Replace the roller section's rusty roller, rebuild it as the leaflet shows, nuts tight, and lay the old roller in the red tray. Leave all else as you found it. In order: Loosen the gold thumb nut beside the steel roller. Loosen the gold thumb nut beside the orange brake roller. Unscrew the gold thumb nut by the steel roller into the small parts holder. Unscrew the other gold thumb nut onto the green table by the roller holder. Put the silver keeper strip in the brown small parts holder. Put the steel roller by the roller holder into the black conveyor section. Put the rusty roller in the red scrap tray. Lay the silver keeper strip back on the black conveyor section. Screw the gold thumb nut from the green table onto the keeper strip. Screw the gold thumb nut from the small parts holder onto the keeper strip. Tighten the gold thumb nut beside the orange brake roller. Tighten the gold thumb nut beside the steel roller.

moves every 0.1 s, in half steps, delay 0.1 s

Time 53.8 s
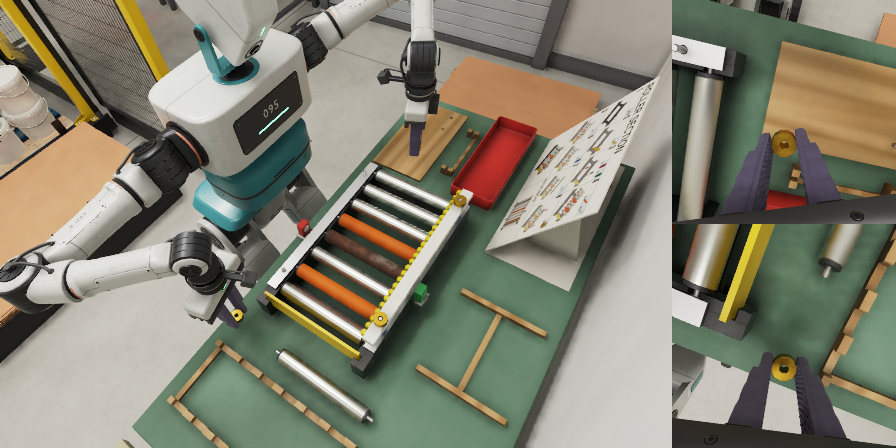C555 R425712340499600500465500406026e351651335 L532703448499600500525500597026e535627523

R500534500 L500558500500500500500
R500520500 L500542500
R500508500 L500530500e503504494
L500520500
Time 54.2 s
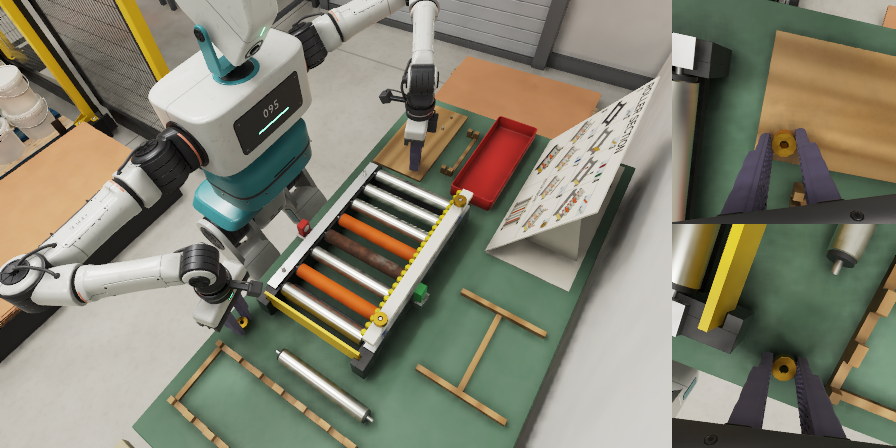C555 R425720341500600500465500406026e351652335 L532716448500600500526500596026e537632521

hold
hold
R500502500500500500516 L500502500500500500510
hold
hold
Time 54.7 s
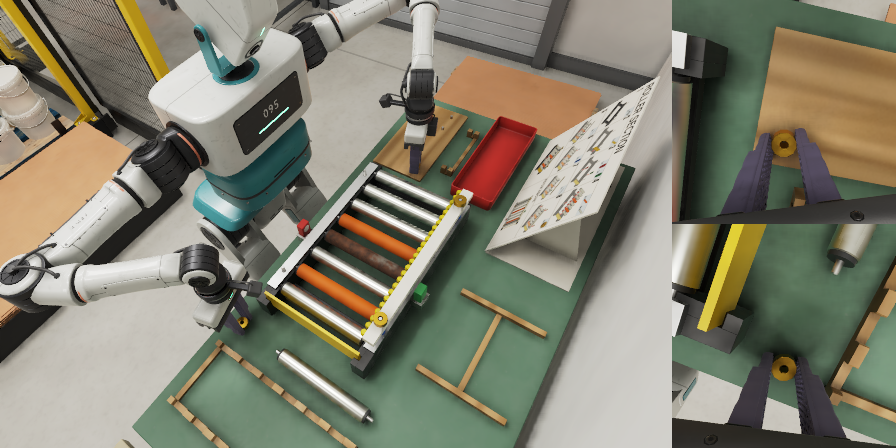C555 R425720341500600500465500406026e351652335 L532718448500600500526500596026e537632521

hold
hold
hold
R500494500 L500494500
